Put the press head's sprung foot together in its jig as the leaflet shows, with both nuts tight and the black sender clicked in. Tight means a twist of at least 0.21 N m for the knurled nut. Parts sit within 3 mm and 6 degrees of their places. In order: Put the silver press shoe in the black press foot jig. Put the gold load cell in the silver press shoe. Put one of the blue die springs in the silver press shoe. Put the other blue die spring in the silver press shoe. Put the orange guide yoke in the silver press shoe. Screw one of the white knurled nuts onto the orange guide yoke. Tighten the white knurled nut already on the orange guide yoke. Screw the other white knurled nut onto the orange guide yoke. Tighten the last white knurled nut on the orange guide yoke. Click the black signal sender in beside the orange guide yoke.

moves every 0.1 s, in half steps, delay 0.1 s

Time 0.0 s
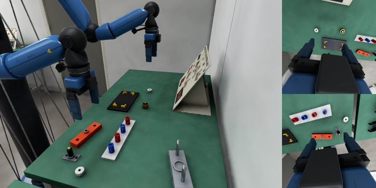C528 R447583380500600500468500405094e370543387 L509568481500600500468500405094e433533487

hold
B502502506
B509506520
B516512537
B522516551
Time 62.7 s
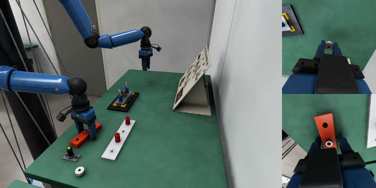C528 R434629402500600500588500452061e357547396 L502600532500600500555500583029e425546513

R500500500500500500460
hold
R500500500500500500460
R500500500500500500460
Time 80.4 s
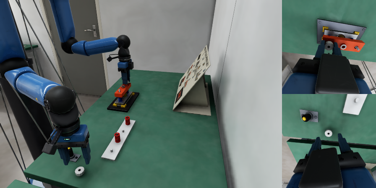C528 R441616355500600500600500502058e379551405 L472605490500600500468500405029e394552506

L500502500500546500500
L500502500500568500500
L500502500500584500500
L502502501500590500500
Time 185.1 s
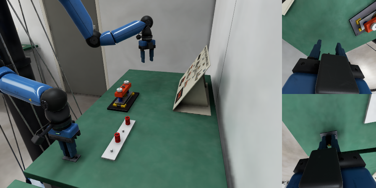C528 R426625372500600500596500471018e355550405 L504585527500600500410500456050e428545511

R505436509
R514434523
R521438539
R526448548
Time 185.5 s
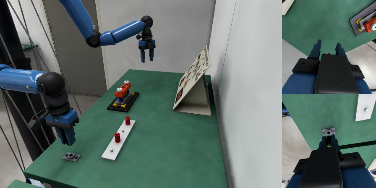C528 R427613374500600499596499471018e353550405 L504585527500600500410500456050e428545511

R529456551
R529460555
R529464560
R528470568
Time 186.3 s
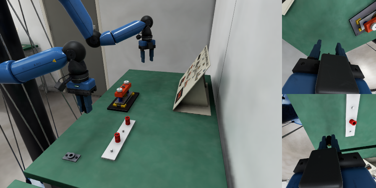C528 R440595402500600499596500471018e361551397 L504585527500600500410500456050e428545511

R528494574
R526492572
R527490570
R527490570
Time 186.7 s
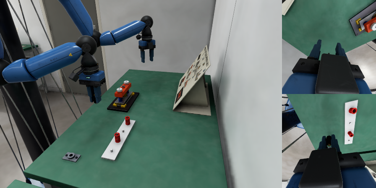C528 R446594418500600499596500471018e370552397 L504585527500600500410500456050e428545511

R527494570
R526496572
R528494574
R528492572
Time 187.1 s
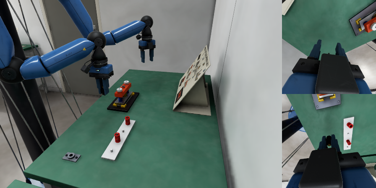C528 R452592434500600499596500471018e381551402 L504585527500600500410500456050e428545511

R526492572
R526492572
R525492569
R526494567
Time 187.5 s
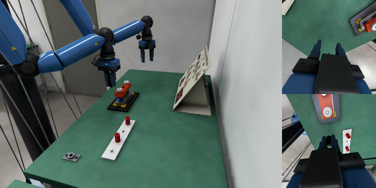C528 R458591451500600499596500471018e391549410 L504585527500600500410500456050e428545511

R527494570
R525496571
R523502570
R521514559
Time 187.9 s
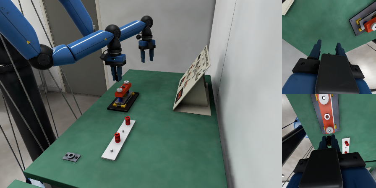C528 R464590466500600499596500471018e400544419 L504585527500600500410500456050e428545511

R518526544
R511530526
R504526512
R501516503
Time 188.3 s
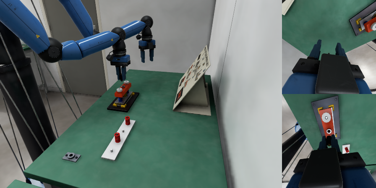C528 R467595477500600499596500471018e406540426 L504585527500600500410500456050e428545511

hold
R498500499
hold
hold
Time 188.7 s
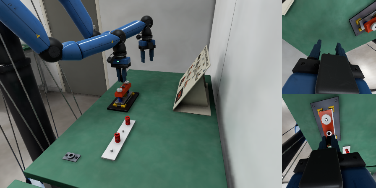C528 R468597477500600500596500471018e406540426 L504585527500600500410500456050e428545511

hold
R502504501
R504510502
R502512501
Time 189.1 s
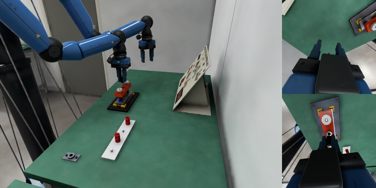C528 R468598477500600500596500471018e406540426 L504585527500600500410500456050e428545511

R500512500
R500510500
R500506500
hold
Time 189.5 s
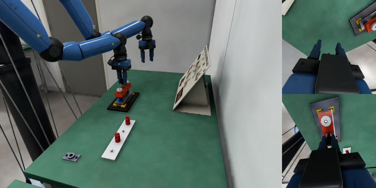C528 R468601477500600500596500471018e406540426 L504585527500600500410500456050e428545511

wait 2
R499500502
R498502504
hold
R499504502
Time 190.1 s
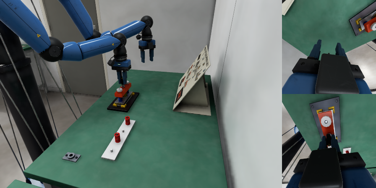C528 R468601477500600500596500471018e406540427 L504585527500600500410500456050e428545511

R500506500
R501506498
R501506498
R500506500
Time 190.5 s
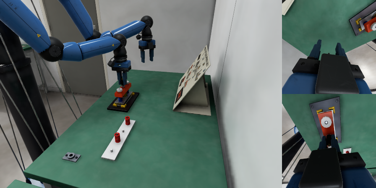C528 R468602478500600500596500471018e406540427 L504585527500600500410500456050e428545511

hold
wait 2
R500500500
R501502498
hold
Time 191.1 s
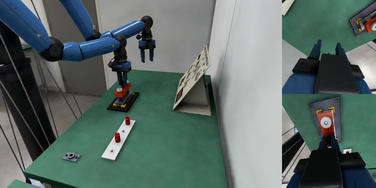C528 R468603478500600500596500471018e406540427 L504585527500600500410500456050e428545511

R500502500
R500504500
R500504500
R498506499
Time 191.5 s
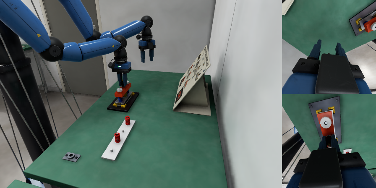C528 R468604477500600500596500471018e407539427 L504585527500600500410500456050e428545511

hold
hold
R500506500
R500508500
R500512500
